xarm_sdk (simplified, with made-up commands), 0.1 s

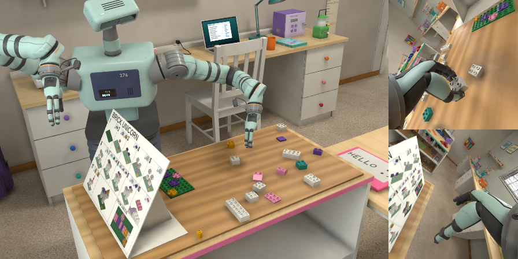R 515 -152 332, 3 0 -100, 100 0 3, 81, tips 13 -10 103, 18 89 104, 3 89 105. L 362 486 80, 3 -1 -100, -95 32 -3, 28, tips 13 -18 104, 20 -58 105, 6 -58 105. Base. Camera 1622 111 797, -89 12 -45, 15 99 -4
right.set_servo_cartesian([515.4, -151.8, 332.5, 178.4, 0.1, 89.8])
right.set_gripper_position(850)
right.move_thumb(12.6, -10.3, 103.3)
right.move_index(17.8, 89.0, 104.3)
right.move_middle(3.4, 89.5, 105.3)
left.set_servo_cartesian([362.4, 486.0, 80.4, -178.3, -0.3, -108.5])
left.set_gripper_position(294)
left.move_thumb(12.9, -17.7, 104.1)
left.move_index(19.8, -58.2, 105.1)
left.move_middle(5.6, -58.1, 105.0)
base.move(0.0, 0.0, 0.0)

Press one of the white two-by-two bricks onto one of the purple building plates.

right.set_servo_cartesian([515.4, -151.6, 332.3, 178.4, 0.0, 89.8])
right.move_thumb(12.6, -10.2, 103.3)
left.set_servo_cartesian([382.7, 436.7, 81.5, -177.9, -0.6, -117.5])
left.set_gripper_position(138)
left.move_thumb(12.9, -24.3, 102.8)
left.move_index(20.1, -54.7, 104.9)
left.move_middle(5.4, -54.6, 104.0)
